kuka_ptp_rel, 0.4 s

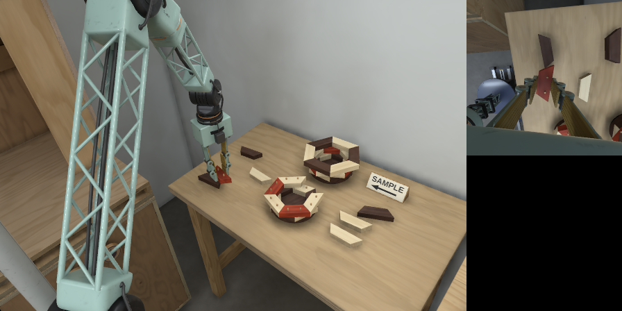R joints -29 36 112 2 32 -50, 644 353 112, 0 2 -100, 98 -22 -1, 37. Torso joints 155. Base. Camera 45 -459 927, 52 62 -60, 70 -71 -13

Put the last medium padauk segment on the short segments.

PTP_REL {A1 8.33, A2 -1.37, A3 -2.30, A4 0.22, A5 3.88, A6 -6.73}
GRIP(27.9)
